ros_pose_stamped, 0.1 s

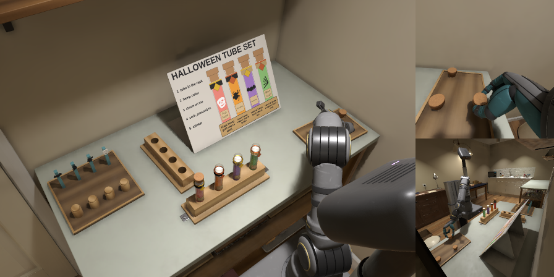R 357 -437 60, 42 -28 -86, -56 -83 0, 14, tips 13 20 104, 14 55 105, 6 36 60. Base. Camera -71 432 960, 55 -39 -74, -58 -82 0
pose: {position: {x: 0.3571, y: -0.4366, z: 0.0604}, orientation: {x: 0.924, y: -0.282, z: 0.249, w: 0.076}}
gripper: {position: 0.0137}
thumb: {thumb_x: 0.0129, thumb_y: 0.0196, thumb_z: 0.1040}
index: {index_x: 0.0137, index_y: 0.0552, index_z: 0.1050}
middle: {middle_x: 0.0056, middle_y: 0.0364, middle_z: 0.0598}
base: {forward: 0.0000, left: 0.0000, turn_left: 0.000}

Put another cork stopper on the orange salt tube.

pose: {position: {x: 0.3620, y: -0.3892, z: 0.0973}, orientation: {x: 0.933, y: -0.248, z: 0.251, w: 0.067}}
gripper: {position: 0.0002}
thumb: {thumb_x: 0.0138, thumb_y: 0.0373, thumb_z: 0.1001}
index: {index_x: 0.0154, index_y: 0.0395, index_z: 0.0998}
middle: {middle_x: 0.0056, middle_y: 0.0364, middle_z: 0.0569}
base: {forward: 0.0000, left: -0.0002, turn_left: 0.000}
